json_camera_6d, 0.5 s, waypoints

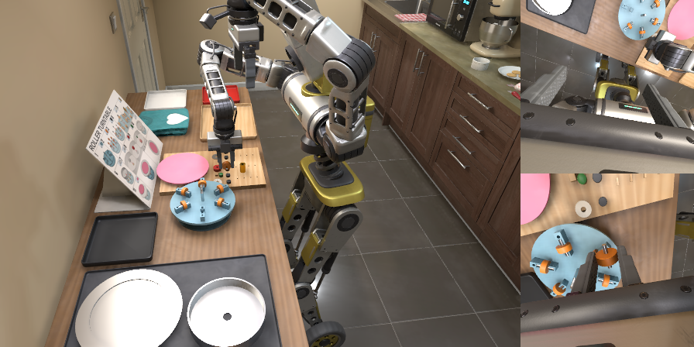R -115 -32 1326, 0 79 61, 99 -8 9, 29. L -39 -243 939, 0 80 60, -27 -58 77, 110. Base. Camera 921, 0 -80 -60
{"right": {"position": [-0.115, -0.032, 1.326], "rotation": [-0.121, -0.605, 0.787, 0.993, -0.075, 0.095], "gripper": 0.029}, "left": {"position": [-0.039, -0.243, 0.939], "rotation": [-0.964, 0.158, -0.213, -0.266, -0.583, 0.768], "gripper": 0.110}, "base": [0.000, 0.000, 0.000]}

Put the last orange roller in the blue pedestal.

{"right": {"position": [-0.181, 0.059, 1.226], "rotation": [-0.120, -0.601, 0.790, 0.993, -0.071, 0.097], "gripper": 0.024}, "left": {"position": [-0.039, -0.243, 0.939], "rotation": [-0.964, 0.159, -0.213, -0.266, -0.583, 0.768], "gripper": 0.110}, "base": [0.000, 0.000, 0.000]}
